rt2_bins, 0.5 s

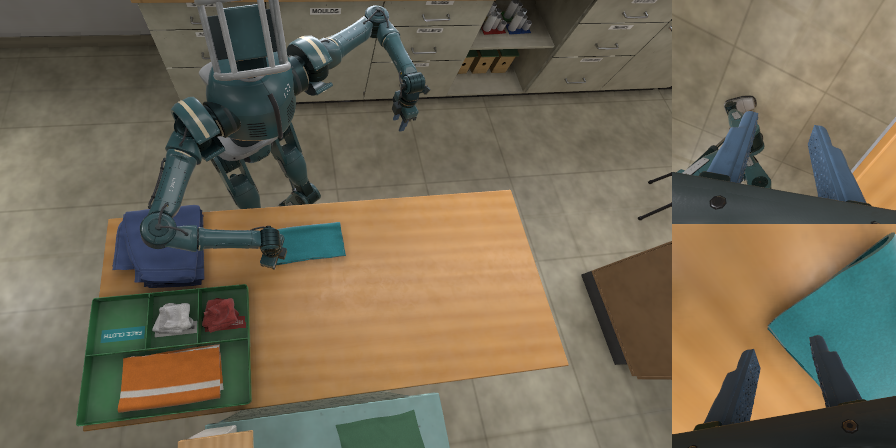R 412 -233 59, -2 2 -100, -58 82 3, 44. L 307 447 175, 1 0 -100, 94 -34 1, 44. Base. Camera 782 -398 1323, -24 30 -92, 64 76 8

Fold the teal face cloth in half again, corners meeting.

0 127 131 131 123 124 85 154 128 128 128 128 128 128 153 128 128 128
